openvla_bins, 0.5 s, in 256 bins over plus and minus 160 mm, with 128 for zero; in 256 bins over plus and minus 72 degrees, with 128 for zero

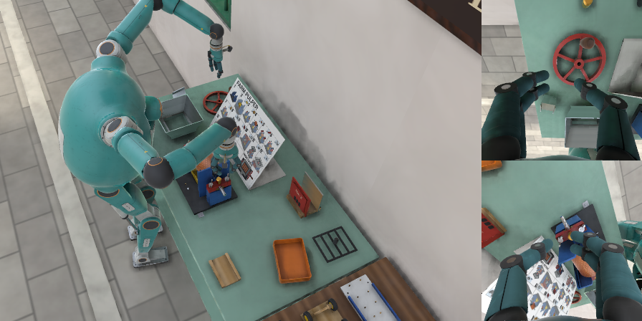R -57 36 1671, -4 63 77, -100 -2 -3, 26, tips 0 -22 146, 12 22 147, -12 21 147. L -119 -438 2175, -4 61 79, 41 73 -55, 38, tips 0 28 146, 12 -27 146, -12 -27 146. Base. Camera 1581, 4 -63 -77

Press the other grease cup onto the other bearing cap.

128 128 128 128 128 128 54 128 128 128 128 128 128 128 128 128 153 130 133 131 94 83 77 128 128 128 128 128 128 128 128 128 128 128 128
